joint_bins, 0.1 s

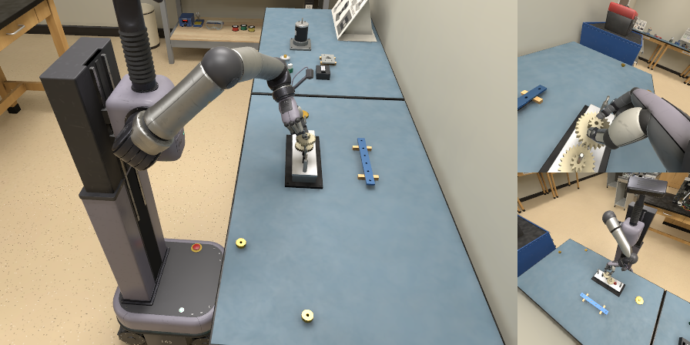R joints 135 -6 56 92 107 94 1, 482 36 117, 51 -3 -86, -5 -100 0, 8, tips 13 24 104, 13 52 106, 6 38 53, -9 36 47. Torso joints 676. Base. Camera 414 -879 770, -5 75 -66, 100 8 0

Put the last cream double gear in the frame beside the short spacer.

127 128 128 129 128 127 129 0 128 128 128 128 128 128 128 128 128 128 128 128 128 128 128 128
